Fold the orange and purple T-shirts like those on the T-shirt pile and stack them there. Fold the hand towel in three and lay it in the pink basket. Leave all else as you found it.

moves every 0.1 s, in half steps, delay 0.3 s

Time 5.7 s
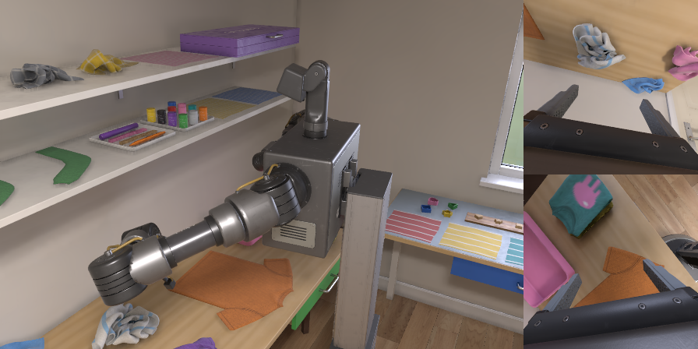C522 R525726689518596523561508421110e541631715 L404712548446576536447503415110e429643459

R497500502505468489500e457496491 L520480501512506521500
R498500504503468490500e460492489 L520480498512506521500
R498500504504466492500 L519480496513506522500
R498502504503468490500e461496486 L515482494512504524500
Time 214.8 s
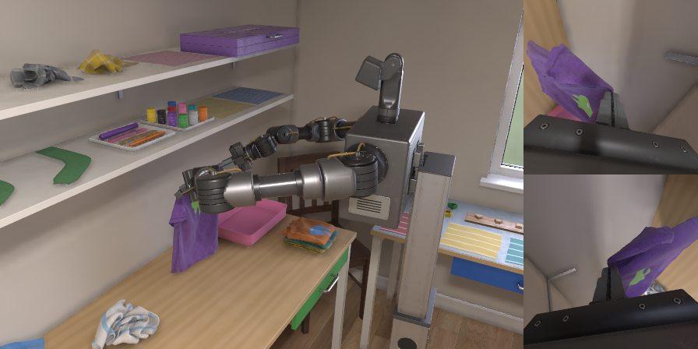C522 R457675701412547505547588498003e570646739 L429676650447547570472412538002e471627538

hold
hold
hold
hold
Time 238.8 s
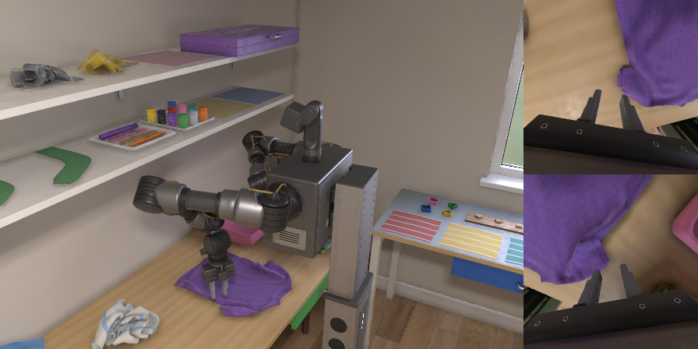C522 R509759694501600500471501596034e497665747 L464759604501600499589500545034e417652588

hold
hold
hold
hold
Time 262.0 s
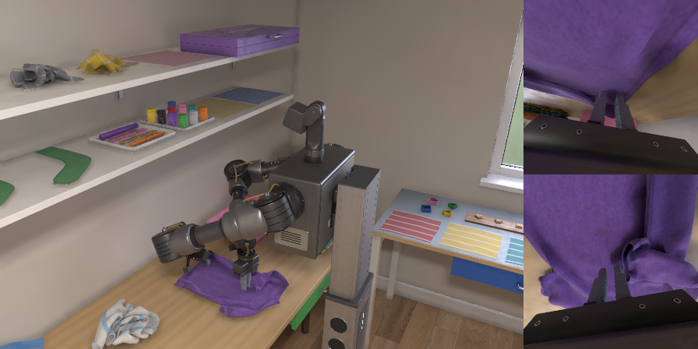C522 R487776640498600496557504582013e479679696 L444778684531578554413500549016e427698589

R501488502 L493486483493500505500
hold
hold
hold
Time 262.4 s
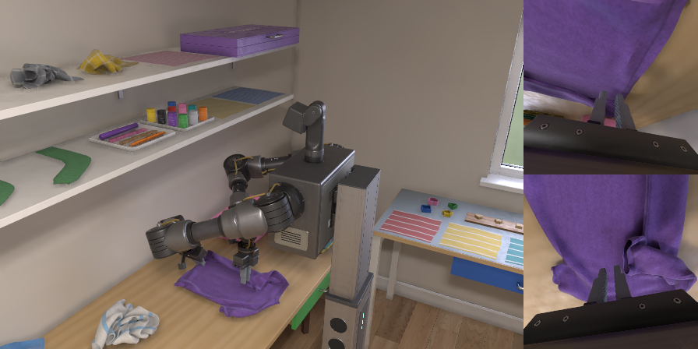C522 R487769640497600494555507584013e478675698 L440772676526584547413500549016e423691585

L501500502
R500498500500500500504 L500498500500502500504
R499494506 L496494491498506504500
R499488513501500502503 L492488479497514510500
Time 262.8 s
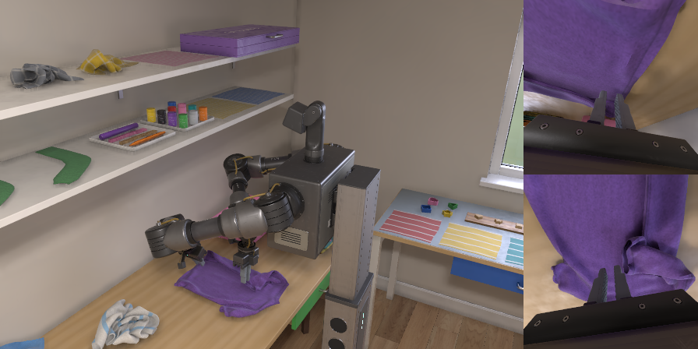C522 R487769640497600494555507584013e478675698 L440772676526585546413500549016e423691586

R499482523 L488480466496522515500
R499478526502498503500 L487472458494528519500e483450490
R497480527 L484468453492530520500
R499480526502498503503 L484470453492532520504
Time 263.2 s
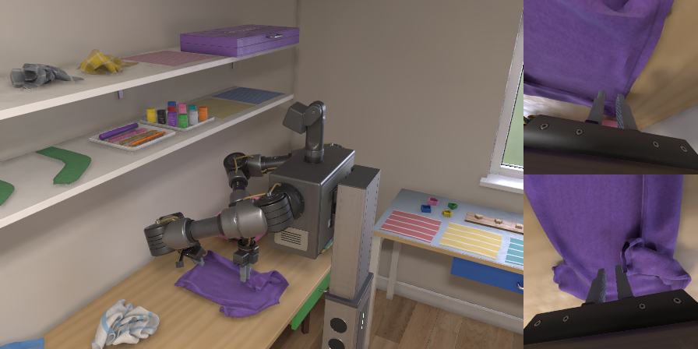C522 R487766642496600495555507584016e478673700 L438770672525587543418496557020e422688584

R495482528502498503500 L486474453492532520500
R493482527502496503504e501476519 L492474454492532520500
R485488528503496505500e499474520 L498476455491532519500
R479492525503496505500 L503482456490534514500
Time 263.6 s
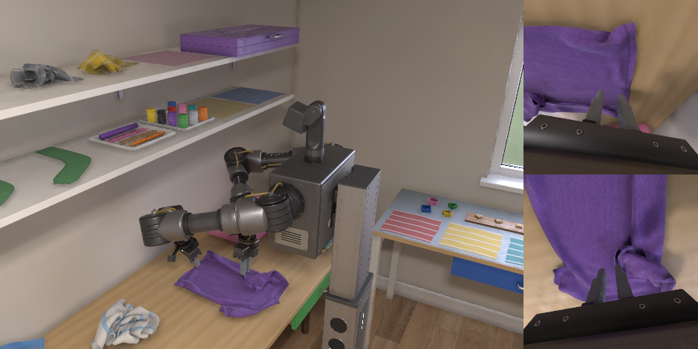C522 R487762648494600496553507584019e478668704 L435764662520592533433488573024e419678582

R475496523505496507500 L508488455489534513500
R475496523505496507500 L512492452489534513503
R475496523505496507500 L512492452489536513500
R475494523505496507504 L510492451489536513504
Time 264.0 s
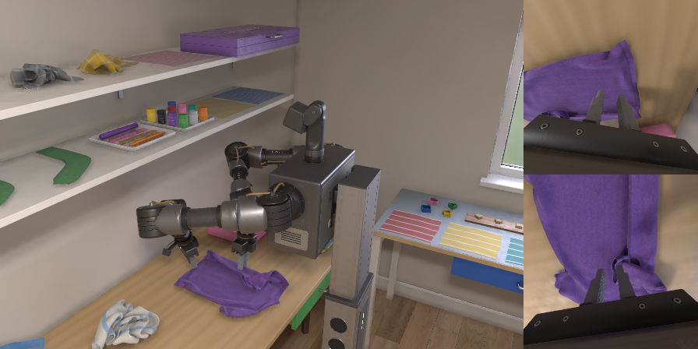C522 R483760653490600498550506586021e478664707 L435760653516596523454486588024e417670581

R473494521505496507500 L508492453489534513500
R472496520505494507505 L508494453489534513500
R471496518503494508500 L508494453489534513500e499474506
R472496520503496508500 L510492456489534513500
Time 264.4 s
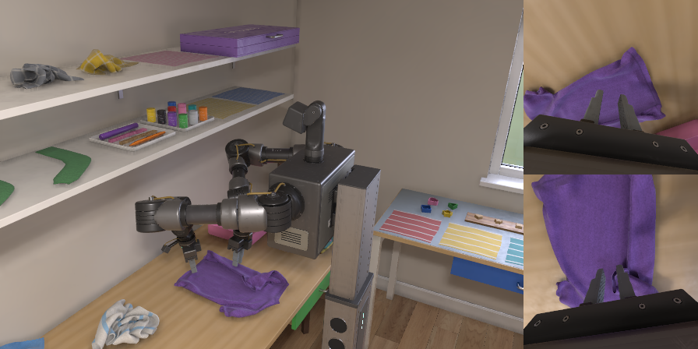C522 R477759658486599501548506588025e479662710 L438758643511599513478490597028e417666580

R471496518506496508500 L511490457489534513500
R469496515506496508500 L514492458491536511505
R461498508506494508504 L520494456493536507500
R455500502506494508500 L528498456496536505500
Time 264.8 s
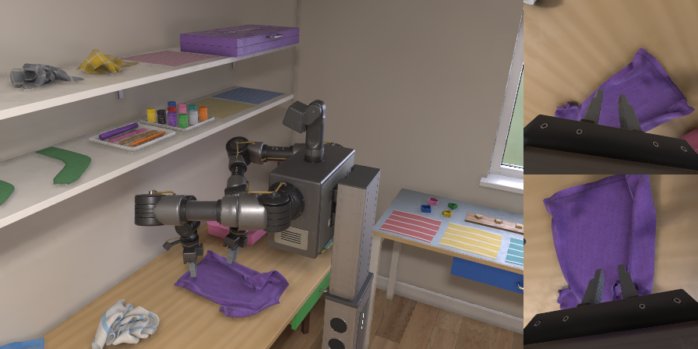C522 R471759662481598503544506590026e479661712 L439757634504600504503496600028e417661581

R448502495506494508497 L534502458497536502497
R443502492506494508500 L541506461498538501500
R441502490507494510500 L544510461500538500500
R443502489505494511500 L544510459500538500500e500508493
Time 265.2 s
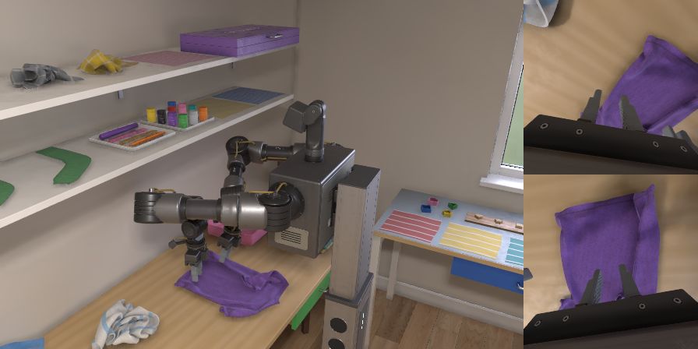C522 R462759662475597506540504591030e479660710 L445756625500600500529500596033e416660579

R441502490505494511500 L543508457500538500500
R439502490505494511500 L544508459500538500500
R436506486507494510500 L547512459499536498500
R433510479506494508500e496528471 L550516460499536498500
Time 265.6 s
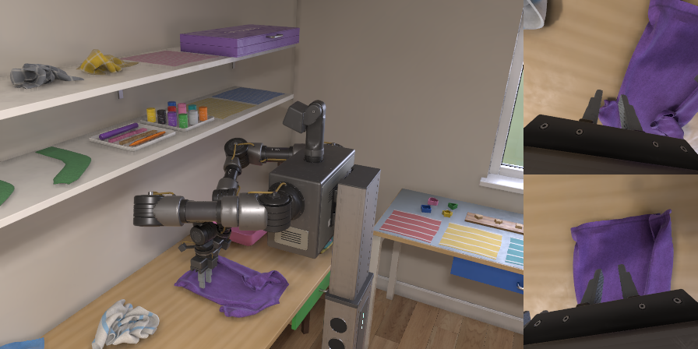C522 R450759660469595509536503593027e477661705 L453758617500600500554500584030e416662578

R431516468504494509500e498544467 L551522461500532500500
R431522461503494508500e500554458 L552526466500528500500
R441522461502496506500e501550457 L545526473500522500500
R457516467503498505500e504546465 L536520482500516500500
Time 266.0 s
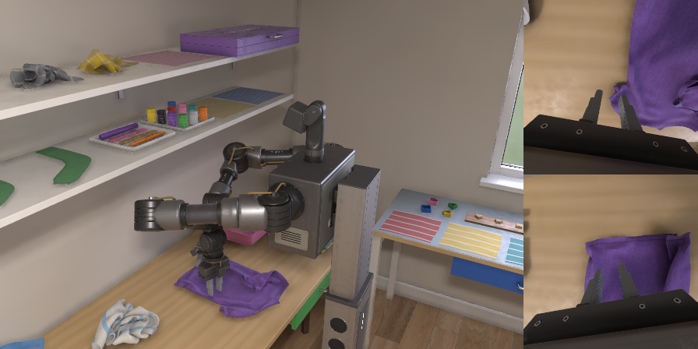C522 R437761656463592512532501595027e477666698 L463761609500600500573500568030e417668578

R476508480 L522510489500510500500
R493504493
hold
hold
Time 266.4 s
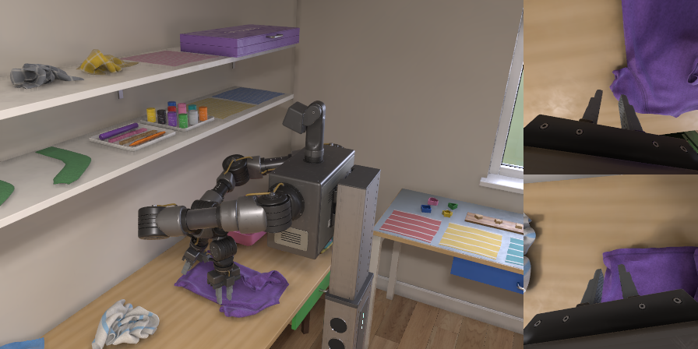C522 R427765650460591513530499595027e477675691 L471766604500600500581500558030e418675582

hold
R496510501 L503510500
R488522501 L506520501
R483536500e507532493 L506532501
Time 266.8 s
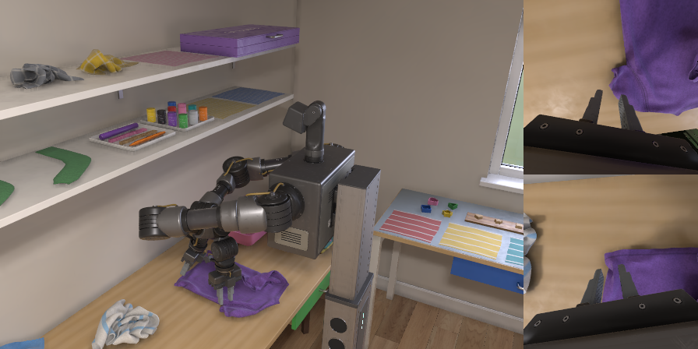C522 R427765650460591513530500595027e477675691 L471765604500600500581500558030e418675582

R480542499e510546490 L504540502
R480546502 L507546500
R480544502 L508544497
R485538506e512536496 L506538498
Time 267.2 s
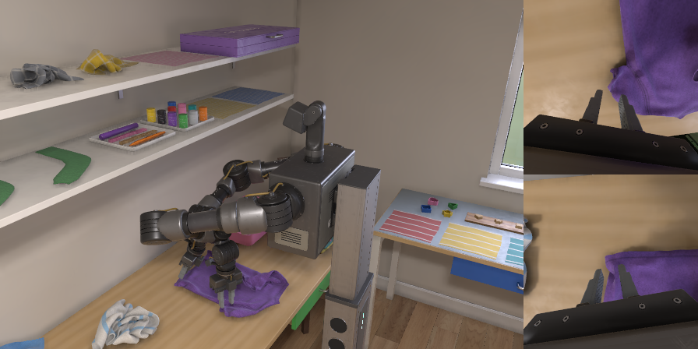C522 R424772650460591513530500595027e478681689 L472772605500600500581500558030e419681581

R491530504e512534499 L503530500
R496518505 L501518502
hold
hold
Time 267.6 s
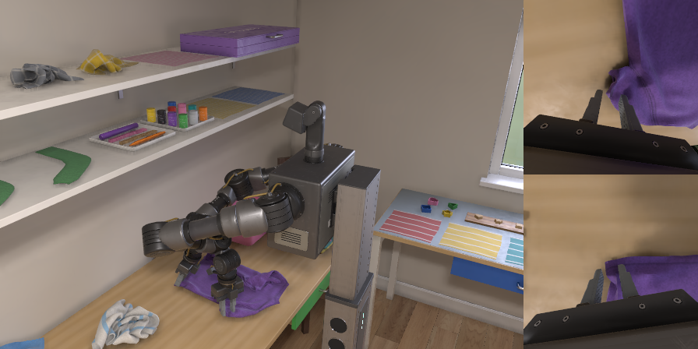C522 R420780651460591513530500595027e481688687 L473780604500600500581500558030e421688578

L500500500
hold
R498500501
R498502501 L500502500
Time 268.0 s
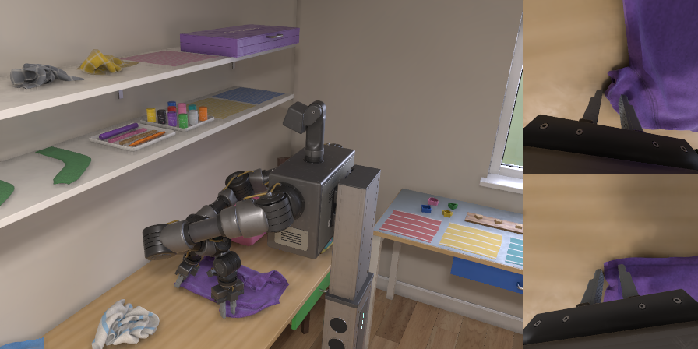C522 R421780651460591513530500595027e481689686 L473780604500600500581500558030e422689578

R498504501 L500504500
R500506500 L500504500
R499504498 L500504500
R497506500 L500504500
R498506501499500498495 L500504500500500500494
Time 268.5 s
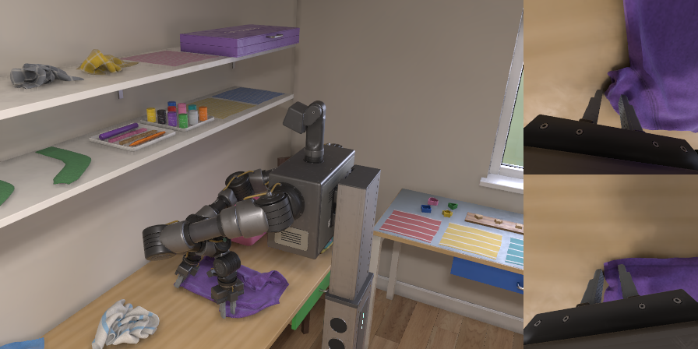C522 R420781651460591513530500595027e481689686 L473781605500600500581500558030e422690577

R500504503 L501502502
R501504504498500501489 L502502503500500500488
R502504506 L502502503
R502506506500500500494 L504502502498500501493
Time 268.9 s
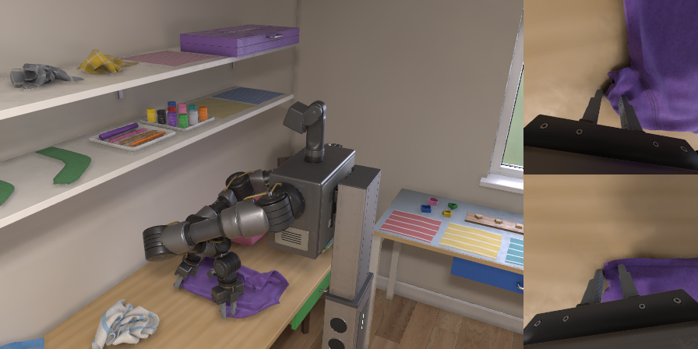C522 R420781651460591513530500595027e481689686 L473781604500600500581500558030e422690577

R502506506 L505504504
R502506506499500498497 L505504504500500500497
R503506508
R502506506499500498495 L502504503500500500495
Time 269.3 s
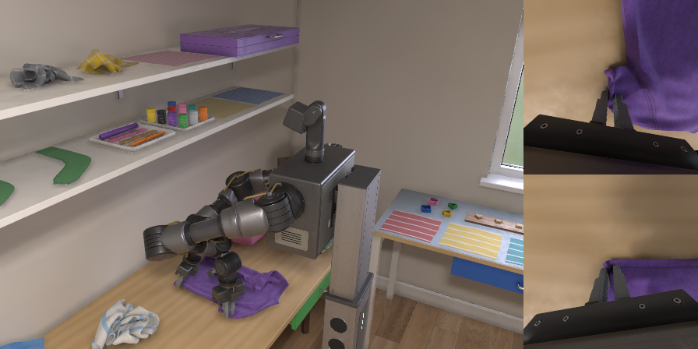C522 R420781652459590513530500595010e481689687 L474781605500600500581500558011e422690579

R502506506 L505504504
R502506506 L505504504
hold
hold
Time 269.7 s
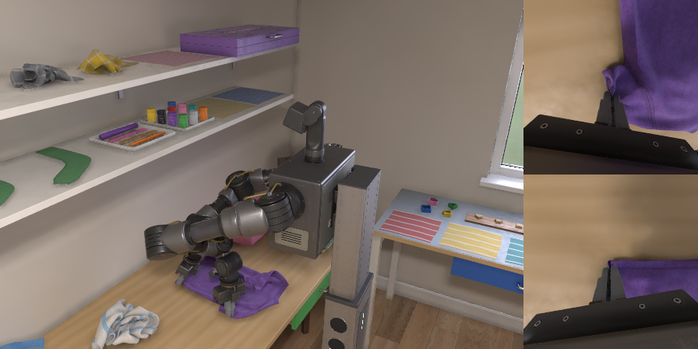C522 R420781653460591512530500595003e481689688 L475781606500600500581500558003e422691580

R501506504
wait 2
R501500504498500501500 L501492502498498501500
R501494504496500501500 L505478504498494501500
R502486506491500501500 L507462510497490500500
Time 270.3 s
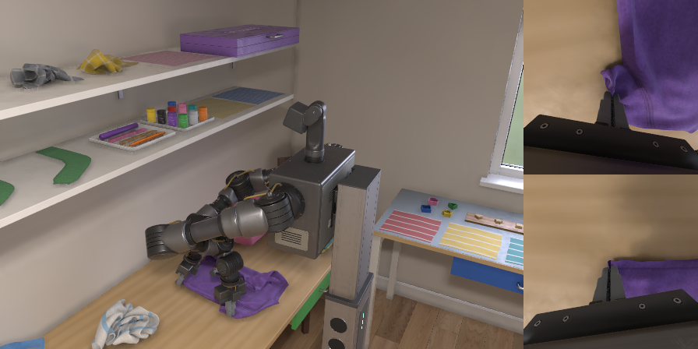C522 R421781653460591512530500595003e481689689 L475781606500600500581500558003e423691581

R505476507488500501500 L511450512497490500500
R504472509487500502500 L512446514497488502500e500442579
R504472512487500502500 L516450516497488502500e508434595
R506476513488500501500 L516452523497488502500e513436591
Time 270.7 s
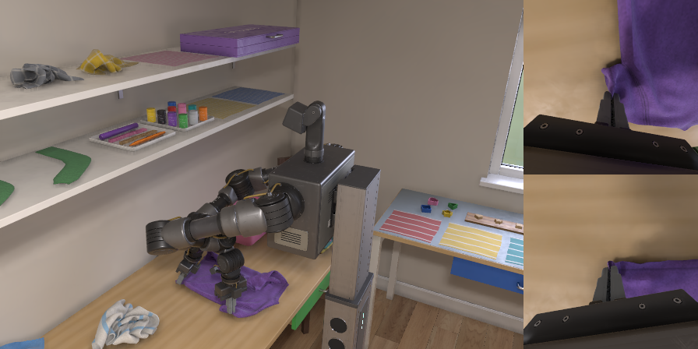C522 R421779654459591509530504595003e481688695 L476776607500600499578500562003e422686589

R509476513488500501500 L519454526496488501500e522444583
R509478513488498501500 L522458531497488502500e524442586
R510482517487498502500 L524466534498488501500e536422595
R508482519487500502500 L526470536498488501500
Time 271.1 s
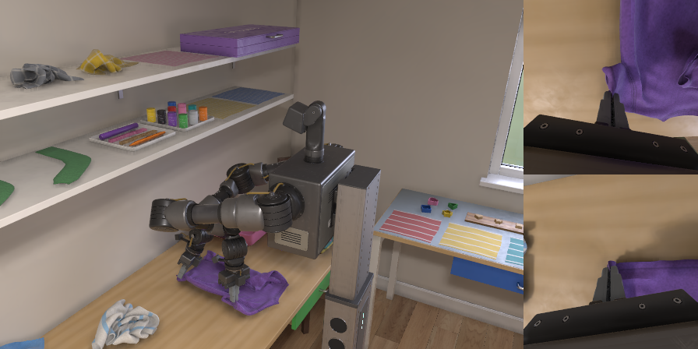C522 R422774656458591501530513595003e481685705 L479766611499600498573503568003e425673607

R509484523487500502500 L526474536497488502500
R511486522488500501500 L527476537497488502500
R513488522488500501500 L525480539498488501500
R515492521488500501500 L529482541498488501500
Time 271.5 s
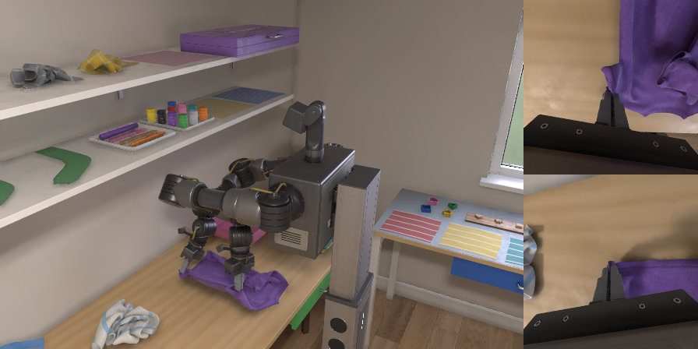C522 R424770660457590493529521593003e484684715 L484759618498600496567505574003e433660624

R513496522487500502500 L530486542498488501500
R515500524487498502500 L534492544498488501500
R513500525487500502500 L534500544498488501500
R512504524487500502500 L530508545497488502500
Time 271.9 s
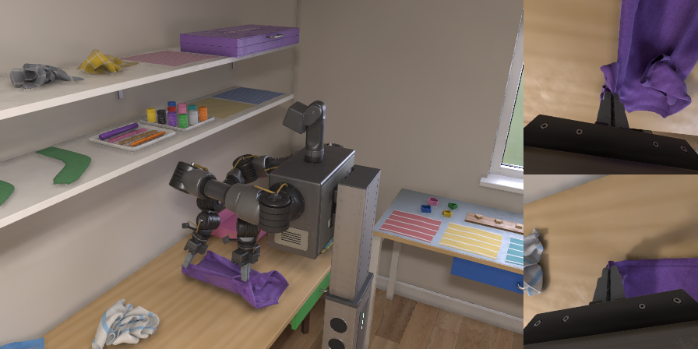C522 R426768664456589486529529591003e488684725 L489755626497600494560507580003e440655634

R512508524486500500500 L527512545498486501500e530516528
R511512522486498500500 L524518544500486503500e526524526
R509514523485500503500 L524522544500486503500
R509518520485500503500 L523528543498486504500
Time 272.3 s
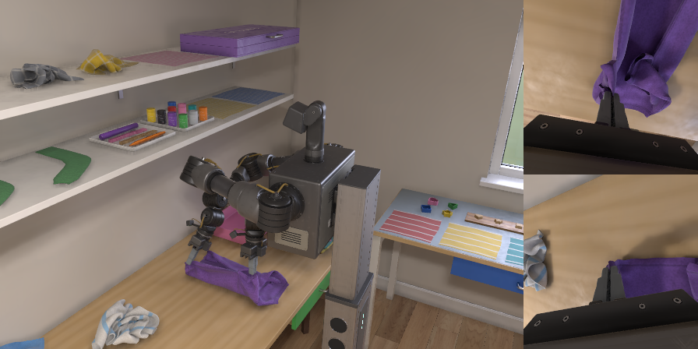C522 R429768669455587478528537588003e494686735 L496755635496600492553509584003e447655641

R513522518484500502500 L524536537498484504500
R510526515484500502500 L519542530500484503500e521552512
R508528511485500503500 L512544524500484503500e511562502
R504524509485500503500 L505540514500486503500e506552498
